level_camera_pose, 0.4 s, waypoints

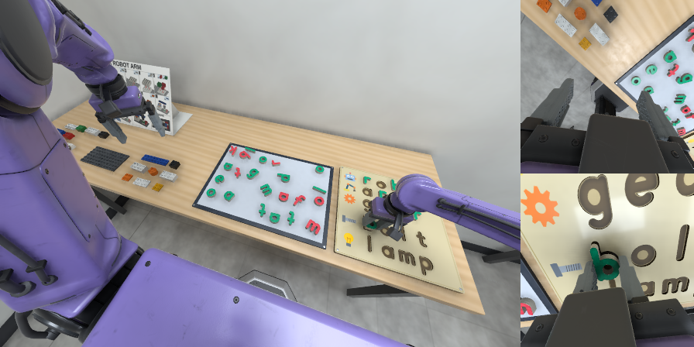R 379 574 210, 0 100 0, 95 0 -31, 34. L -337 334 382, 0 100 0, 96 0 28, 94. Base. Camera 603, 0 81 59, 100 0 0
R595643302500600500595500469034 L416584346500600500596500528094 B500500500

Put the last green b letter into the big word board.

R595646302500600500595500469026
